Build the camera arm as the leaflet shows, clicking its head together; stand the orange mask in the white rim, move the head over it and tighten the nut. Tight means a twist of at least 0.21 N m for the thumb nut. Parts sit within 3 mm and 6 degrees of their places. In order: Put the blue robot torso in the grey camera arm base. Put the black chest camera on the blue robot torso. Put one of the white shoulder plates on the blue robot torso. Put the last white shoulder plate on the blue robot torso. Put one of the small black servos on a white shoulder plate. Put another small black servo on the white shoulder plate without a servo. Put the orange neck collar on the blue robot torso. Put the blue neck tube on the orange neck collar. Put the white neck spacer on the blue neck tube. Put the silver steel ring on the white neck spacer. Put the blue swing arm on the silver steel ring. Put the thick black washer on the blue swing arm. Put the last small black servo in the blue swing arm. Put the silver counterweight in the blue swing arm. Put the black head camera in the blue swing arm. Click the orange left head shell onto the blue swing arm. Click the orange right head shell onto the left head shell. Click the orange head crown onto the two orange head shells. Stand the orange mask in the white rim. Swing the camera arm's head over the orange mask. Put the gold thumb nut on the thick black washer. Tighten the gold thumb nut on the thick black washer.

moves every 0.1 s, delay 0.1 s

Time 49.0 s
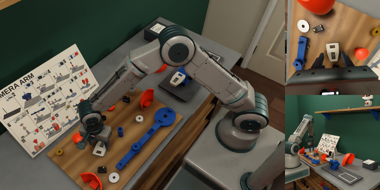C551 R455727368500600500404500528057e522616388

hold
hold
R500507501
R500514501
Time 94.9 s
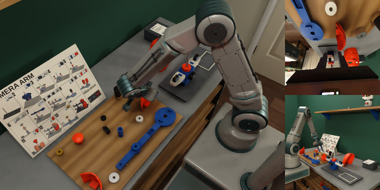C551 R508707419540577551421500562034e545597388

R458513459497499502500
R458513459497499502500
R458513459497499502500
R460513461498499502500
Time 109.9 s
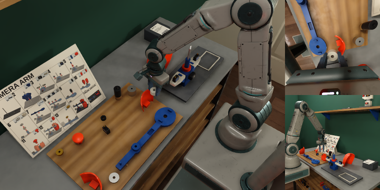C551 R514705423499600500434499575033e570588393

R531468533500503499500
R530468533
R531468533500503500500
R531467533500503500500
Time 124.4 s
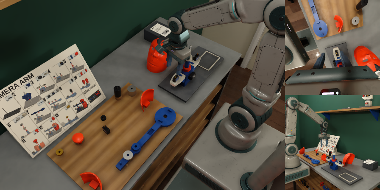C551 R531687432500600500438500578049e586583381

R471521453500497501500
R471522453500497501500
R471522453499497500500
R470522454499497500500
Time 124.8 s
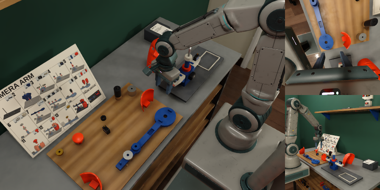C551 R519696413500600500434500575049e582584381

R470521454500497500500
R471521453500497500500
R471521453500497500500
R470522453499497501500
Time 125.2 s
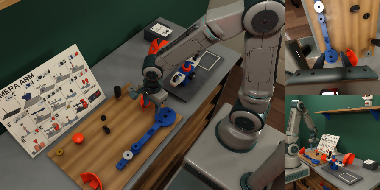C551 R507705394501600500431500573049e572586384

R471522453499496501500
R471522454
R471521454500497500500
R472520455500497500500
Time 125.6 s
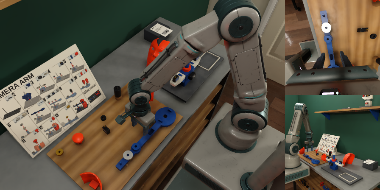C551 R495714376500600500428500570049e557591385

R474519458500497500500
R480515467500498501500
R486511478500498501500
R494505489
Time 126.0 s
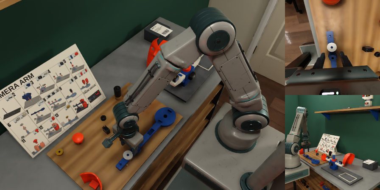C551 R485721360500600500426500567049e542598380

hold
R500500500
hold
hold
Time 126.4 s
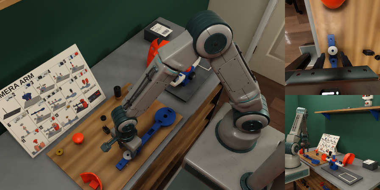C551 R484722359500600500425500566049e540599379

R500506500
R500513501
R500519501
R500520501
R501517500
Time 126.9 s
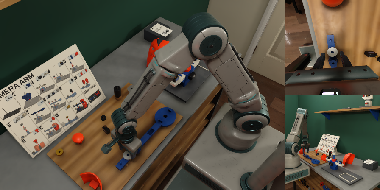C551 R484726359500600500425500566049e537601379

R501512500
R500506500
hold
hold
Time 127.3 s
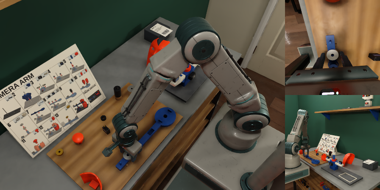C551 R484731359500600500425500566049e534603378

R500500500500500500460
R500500500500500500460
R500500500500500500460
R500500500500500500490
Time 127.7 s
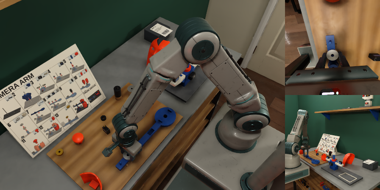C551 R484732359500600500425500566039e534603378

R500499500500500500490
R500493500500500500490
R500486500
R500477500
R500473500
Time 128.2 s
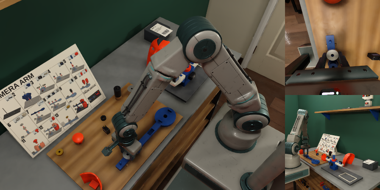C551 R484729359500600500425500566039e535602378

R500476501
R501483501
R500491500
hold
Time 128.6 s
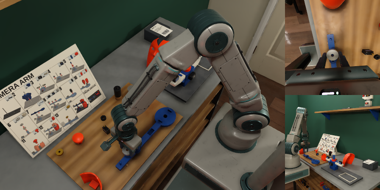C551 R484720359500600500425500566039e541598379

hold
hold
R506495509
R512490519500501500500
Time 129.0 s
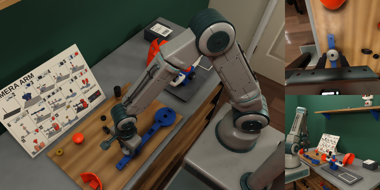C551 R484719359500600500425500566039e542598379

R520484531500502500500
R525480539500503500500
R528477545500503500500
R530476547500503500500
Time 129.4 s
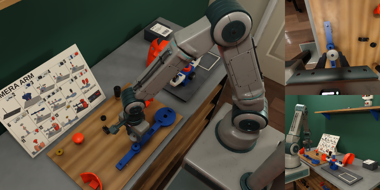C551 R492712372499600500427500568039e552593383

R530477548500503499500
R530477548500504499500
R530476548500504500500
R530476548500503500500
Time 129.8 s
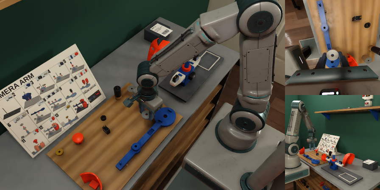C551 R505703391500600500430500572039e568587384

R530476548500503500500
R529477548500503499500
R530477548501503499500
R530477548501503500500
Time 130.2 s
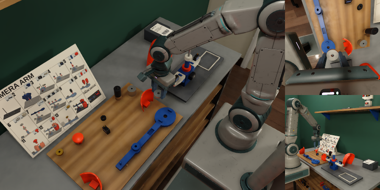C551 R517693411500600499434500575039e581584381

R530477548500503500500
R530477548500503500500
R529477548500503499500
R529476548501504499500
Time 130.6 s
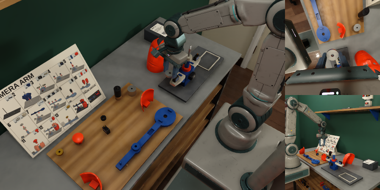C551 R530684430499600499437500577039e587583379

R530477548
R530477548500503500500
R529478546500503500500
R526482543500503500500
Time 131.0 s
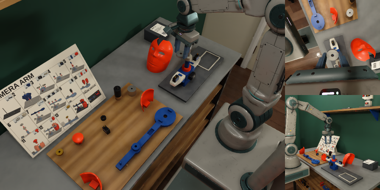C551 R542674449500600499440501580039e588583381

R519496529
R510509516501501500500
R503511505
hold
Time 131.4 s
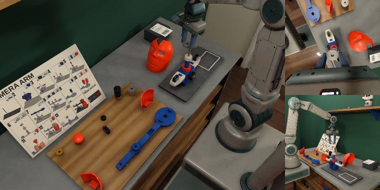C551 R549674460499600500442500582039e586584387

hold
hold
R504500503
R508501507
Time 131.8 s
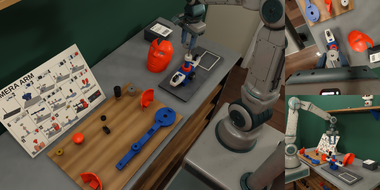C551 R549674460500600500442500582039e586584387

R511502511
R510502511500501499500
R509502509
R507502507
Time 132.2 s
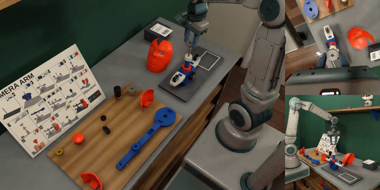C551 R553675464500600500443500582039e586584389

R504504504
R501506501
R500507500
R500508500
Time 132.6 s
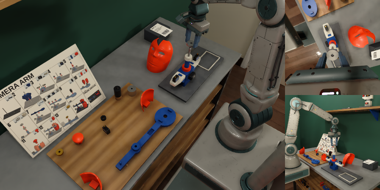C551 R554677465500600500443500582039e585584390

R500512500
R500517500
R500523499
R500527500
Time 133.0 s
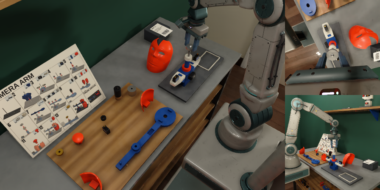C551 R554683465500600500443500582039e584585392

R500525500
R501520500
R500513500
R500509499
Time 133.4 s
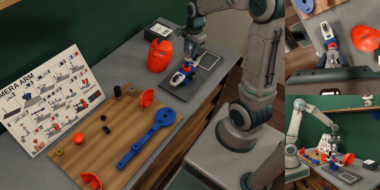C551 R554692465500600500443500582039e582586397

hold
hold
R500501500500500500514
R500500500500500500510
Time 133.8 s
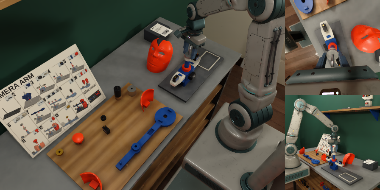C551 R554694465500600500443500582039e582586397

hold
hold
hold
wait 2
R500490500
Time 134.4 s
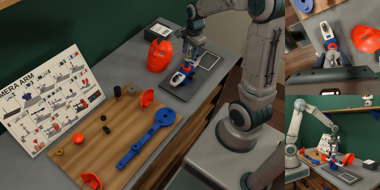C551 R554694465500600500443500582049e582586397

R500478499
R498463496500503500500
R495457491500508500487
R488465481500519500500
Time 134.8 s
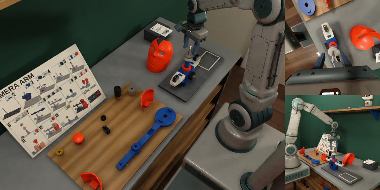C551 R554683464500600500445500584049e584585393

R482482470499529500500
R478501464499534500500
R478514463499535500500
R478520463500536500500
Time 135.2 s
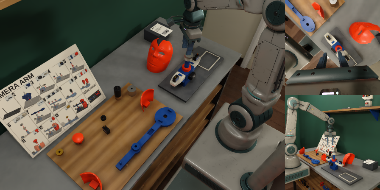C551 R546678452500600500482500598036e587583384

R478522463500536500500
R478522463500536500500
R478522463499536500500
R478522463499536500500
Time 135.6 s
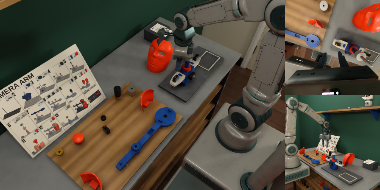C551 R537687437500600500531499595036e587583381

R478522463500536500500
R478521463500536500500
R478521463500536500500
R478522463500536500500
